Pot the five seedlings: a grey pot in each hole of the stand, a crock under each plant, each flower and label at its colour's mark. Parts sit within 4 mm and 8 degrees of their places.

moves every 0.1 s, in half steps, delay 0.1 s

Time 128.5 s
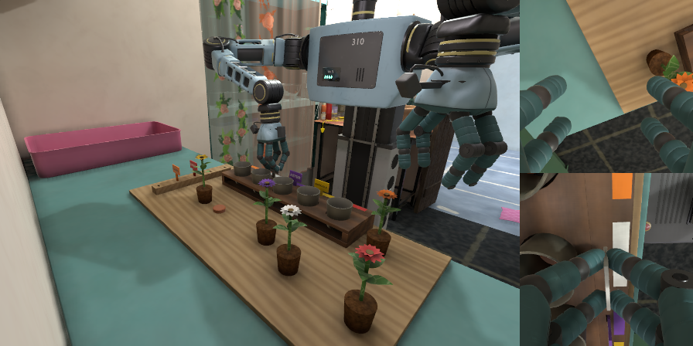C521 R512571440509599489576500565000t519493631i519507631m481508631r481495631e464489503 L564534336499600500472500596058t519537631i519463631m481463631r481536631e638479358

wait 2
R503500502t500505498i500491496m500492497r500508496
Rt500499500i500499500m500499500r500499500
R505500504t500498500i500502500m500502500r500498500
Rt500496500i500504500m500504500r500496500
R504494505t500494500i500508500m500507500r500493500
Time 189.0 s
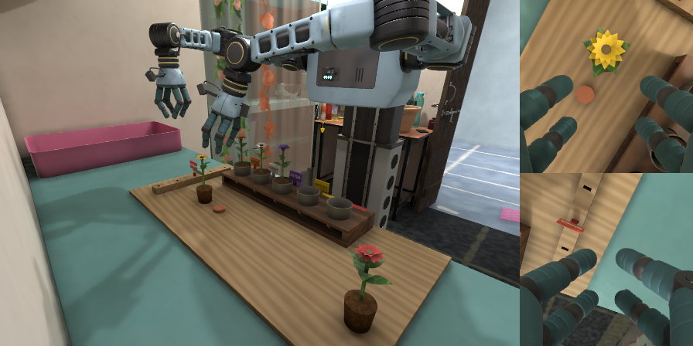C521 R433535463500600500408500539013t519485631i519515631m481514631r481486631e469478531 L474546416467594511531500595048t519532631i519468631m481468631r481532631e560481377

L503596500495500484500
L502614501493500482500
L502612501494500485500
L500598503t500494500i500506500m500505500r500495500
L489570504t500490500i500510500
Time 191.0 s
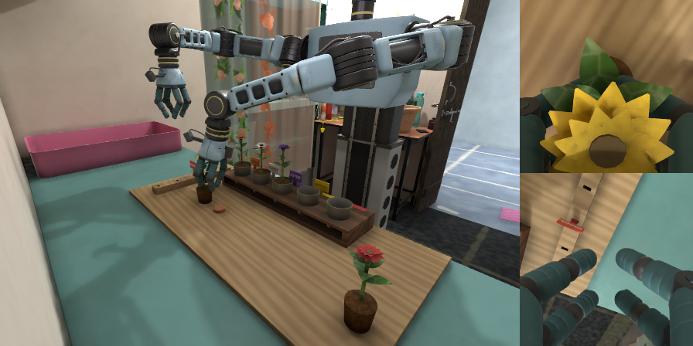C521 R433534463500600500408500539013t519485631i519515631m481514631r481486631e469478531 L466576418478597507531500595006t519511631i519488631m481487631r481512631e550500396

Lt500495500i500504500r500495500
Lt500501500i500499500m500504500r500495500
Lt500501500m500505500r500496500
hold
Lt500494498i500507498m500504498r500496498
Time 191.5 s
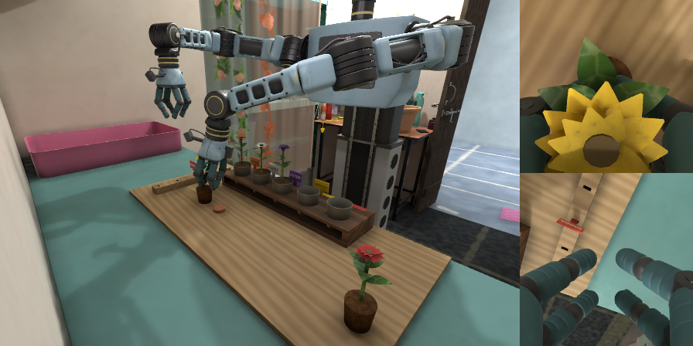C521 R433534463500600500408500539013t519485631i519515631m481514631r481486631e469478531 L466575418478597507531500595004t519509632i519489631m481492631r481506631e550500396

hold
hold
Lr500496498
hold
L504498501
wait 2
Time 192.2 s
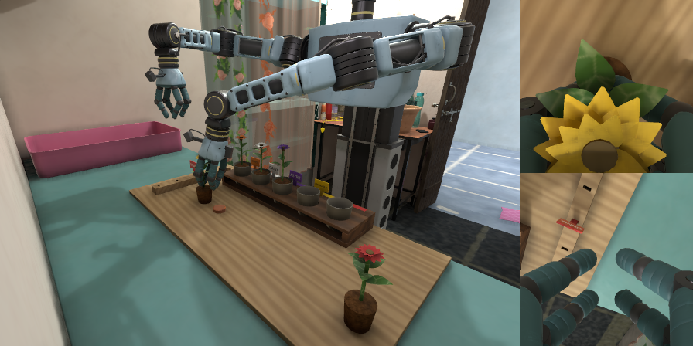C521 R433535463500600500408500539013t519485631i519515631m481514631r481486631e469478531 L466576418478597507531500595001t519507631i519490631m481492631r481505631e550500395

L506498499
hold
hold
hold
L503468500
L502434501
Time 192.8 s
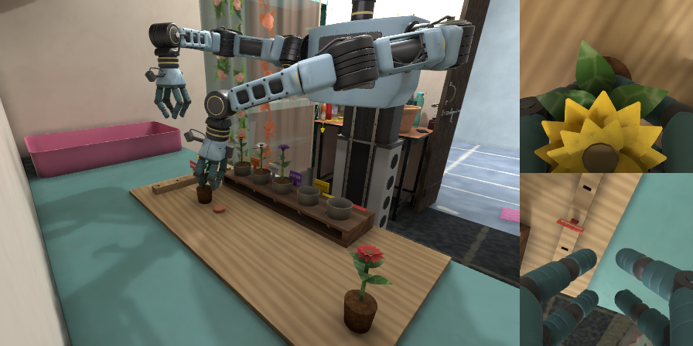C521 R433535463500600500408500539013t519485631i519515631m481514631r481486631e469478531 L467575418479597507531500595001t519507631i519490631m481492631r481505631e550499395

L502390501
L504360501i500507497m500504498r500496498
L507342500i500508497m500505498r500495498
L511336498500502500500
L528340493500506500500
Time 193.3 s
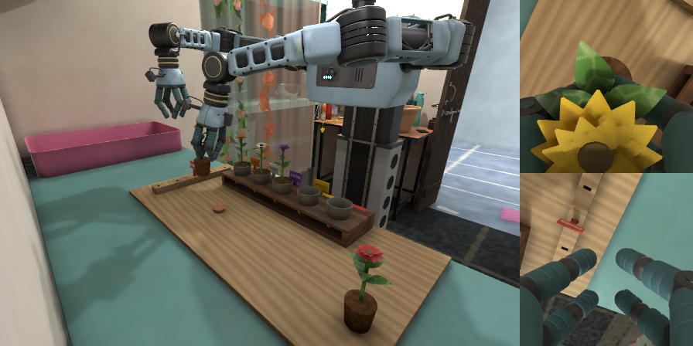C521 R433535463500600500408500539013t519485631i519515631m481514631r481486631e469478531 L467548418478597507531501595000t519507631i519491631m481493630r481505631e551484390

L551350486500510500500
L586376473501518498500
L617408461501524498500e583444410
L642446452501530498500
L656474447501534498500
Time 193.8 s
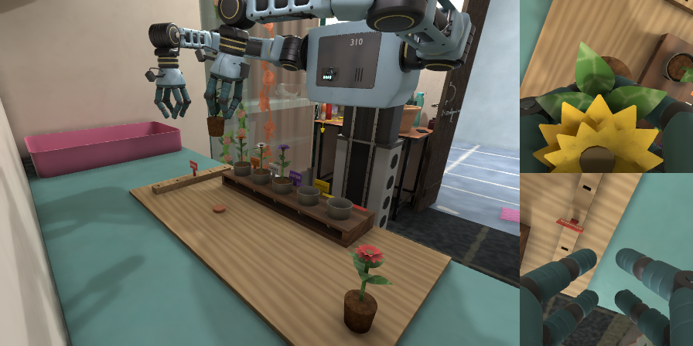C521 R433534463500600500408500539013t519485631i519515631m481514631r481486631e469478531 L484524413478597509543501590000t519507631i519491631m481493630r481505631e565471374

L660492448500536497500
L662498449501536496500
L662506449501534496500
L659516450501534496500
L646544453501532496500e634534459
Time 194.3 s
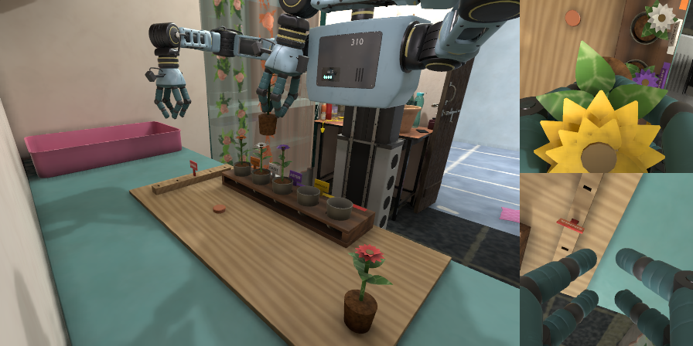C521 R433535463500600500408500539013t519485631i519515631m481514631r481486631e469478531 L516524402480597514563501577000t519507631i519491631m481493630r481505631e594473357

L630576458501528496500e622544472
L596612470501520496500e585550484
L562632482500514497500
L532624491
L514600498
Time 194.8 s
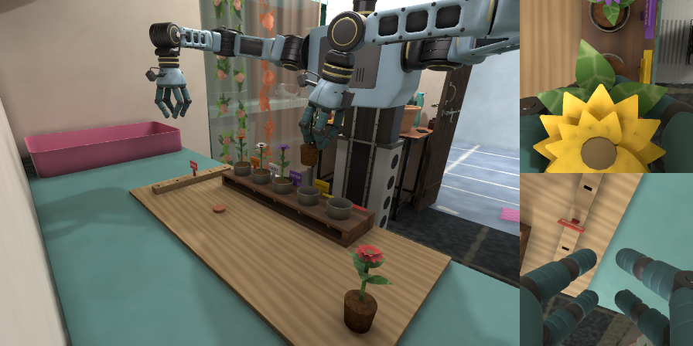C521 R433534462500600500408500539013t519485631i519515631m481514631r481486631e469479531 L535545396484597517574501567000t519507631i519491631m481493630r481505631e612483353

L507560500
L503528502
hold
L502500501
hold
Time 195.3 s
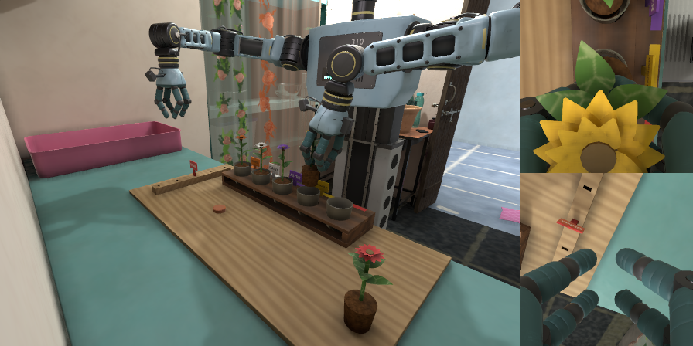C521 R433534463500600500408500539013t519485631i519515631m481514631r481486631e469478531 L535553396484597517574500567000t519507631i519491631m481493630r481505631e611486353

hold
hold
hold
hold
hold
L500526500
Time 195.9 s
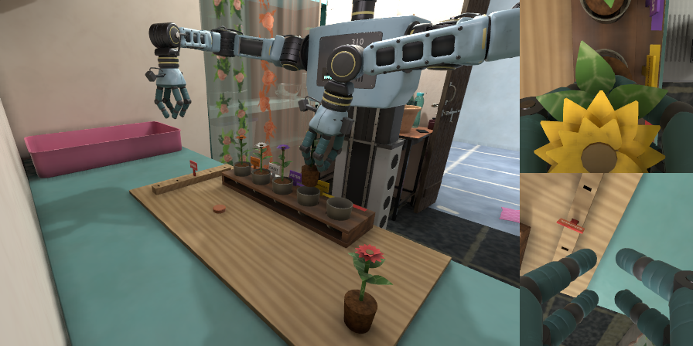C521 R433534463500600500408500539013t519485631i519515631m481514631r481486631e469478531 L535553396484597517574500567000t519507631i519491631m481493630r481505631e611486353

L500554497502500501500
L500572497
L503572500
L504558501
L504544501
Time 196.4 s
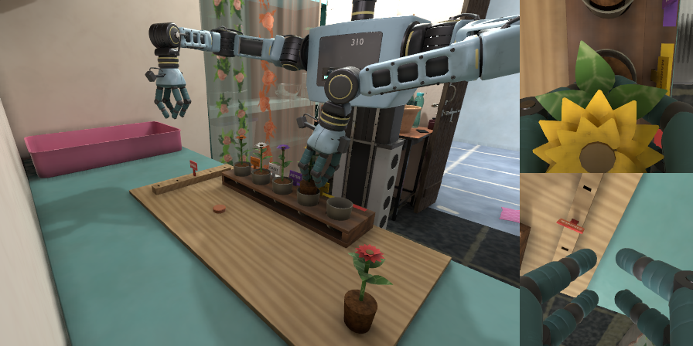C521 R433534462500600500408500539013t519485631i519515631m481514631r481486631e469478531 L535565395484597517574500567000t519507631i519491631m481493630r481505631e610492353

L503526500
L502512501
hold
hold
hold
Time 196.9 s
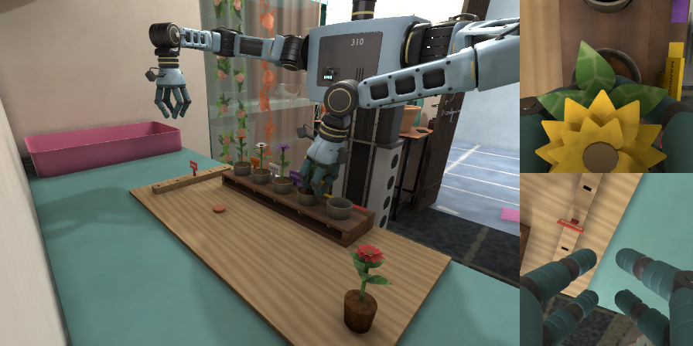C521 R433534463500600500408500539013t519485631i519515631m481514631r481486631e469478531 L535569395484597517574500567000t519507631i519491631m481493630r481505631e609493353

Lt500498499i500504498m500503499r500497499
Lt500499500i500501500m500501500r500501500
Lt500502500i500498500m500498500r500502500
Lt500504500i500496500m500496500r500504500
Lt500511500i500489500m500489500r500511500
Lt500512499i500489499r500512500
Lt500509500i500493500m500492500
